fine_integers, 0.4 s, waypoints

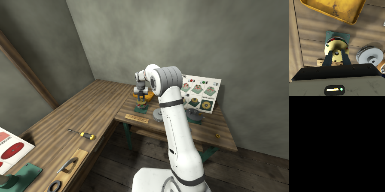R 632 223 108, 0 0 -100, 1 -100 0, 29. Base. Camera 9 156 662, 77 5 -63, 7 -100 0
63241,22335,10774,31392,106,-11,2907,0,0,0

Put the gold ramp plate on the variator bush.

63262,22402,9768,31397,105,4,30,0,0,-1
